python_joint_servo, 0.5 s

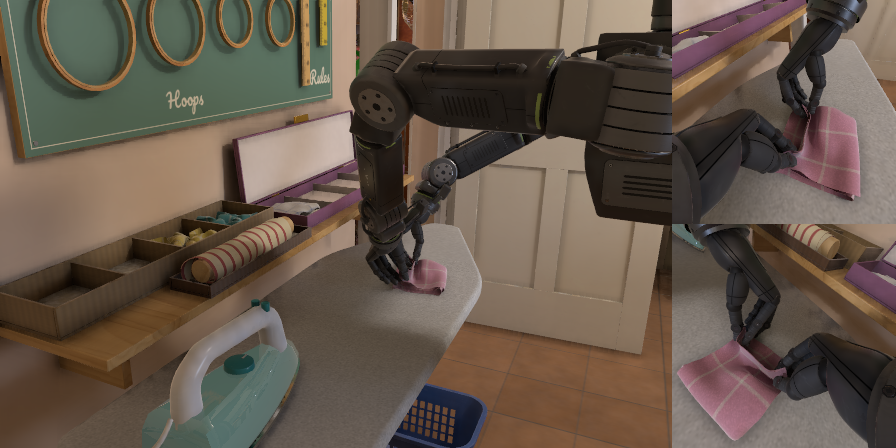R joints 66 54 -96 93 92 -37 8, 483 -187 908, -34 21 -92, 83 52 -19, 0, tips 13 37 103, 18 48 106, 3 47 105, -10 43 102, -23 44 92. L joints 96 -5 -146 80 155 -1 7, 471 -105 909, -39 -28 -88, -82 54 19, 0, tips 13 -32 106, 20 -43 106, 3 -42 106, -10 -38 102, -23 -40 92. Torso joints 837. Base. Camera 37 911 1366, 48 -82 -30, -87 -50 0
right.servo_j([1.155, 0.942, -1.678, 1.617, 1.605, -0.646, 0.140])
right.gripper.move(0.000)
right.move_thumb(0.013, 0.037, 0.103)
right.move_index(0.018, 0.048, 0.106)
right.move_middle(0.003, 0.047, 0.105)
right.move_ring(-0.010, 0.043, 0.102)
right.move_little(-0.023, 0.044, 0.092)
left.servo_j([1.675, -0.084, -2.555, 1.404, 2.705, -0.024, 0.116])
left.gripper.move(0.000)
left.move_thumb(0.013, -0.032, 0.106)
left.move_index(0.020, -0.043, 0.106)
left.move_middle(0.003, -0.042, 0.106)
left.move_ring(-0.010, -0.038, 0.102)
left.move_little(-0.023, -0.040, 0.092)
torso.move(0.837)
base.move(0.000, 0.000, 0.000)

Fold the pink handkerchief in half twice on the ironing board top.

right.servo_j([1.154, 0.930, -1.676, 1.600, 1.609, -0.649, 0.134])
right.move_thumb(0.013, 0.041, 0.101)
right.move_index(0.017, 0.042, 0.104)
right.move_middle(0.003, 0.046, 0.105)
right.move_ring(-0.010, 0.046, 0.102)
right.move_little(-0.023, 0.048, 0.092)
left.servo_j([1.660, -0.075, -2.548, 1.381, 2.696, -0.041, 0.107])
left.move_thumb(0.014, -0.047, 0.101)
left.move_index(0.017, -0.035, 0.103)
left.move_middle(0.003, -0.039, 0.104)
left.move_ring(-0.011, -0.041, 0.102)
left.move_little(-0.023, -0.042, 0.092)
